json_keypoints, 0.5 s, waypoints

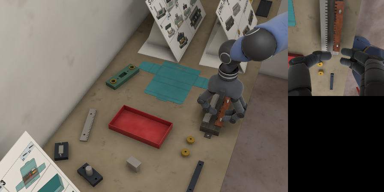R 491 -119 75, -1 1 -100, -94 -34 0, 24, tips 0 -24 158, 15 22 160, -15 22 160. Base. Camera 86 670 987, 50 -52 -69, -73 -69 -1
{"arm": {"points": [491.3, -120.5, 195.0, 511.1, -111.4, 75.0, 470.2, -126.4, 75.0], "thumb": [0.0, -23.7, 158.3], "index": [15.2, 22.4, 160.2], "middle": [-15.2, 22.4, 159.9]}, "base": [0.0, 0.0, 0.000]}

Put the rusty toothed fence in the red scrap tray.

{"arm": {"points": [508.9, -175.3, 177.8, 529.1, -167.4, 57.7, 488.2, -182.3, 57.8], "thumb": [0.0, -23.6, 158.3], "index": [15.2, 22.4, 160.1], "middle": [-15.2, 22.5, 159.8]}, "base": [-0.1, 0.1, 0.000]}
